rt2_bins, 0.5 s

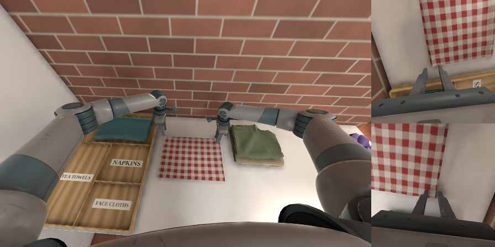R 589 -274 817, -6 1 -100, 98 -17 -6, 33. L 653 73 872, -8 2 -100, -98 17 8, 36. Base. Head -7 51. Camera 133 -9 1577, 63 -7 -78, -11 -99 0

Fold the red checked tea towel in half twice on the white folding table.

0 128 128 128 128 128 128 189 128 129 129 128 127 128 183 128 128 128 128 128
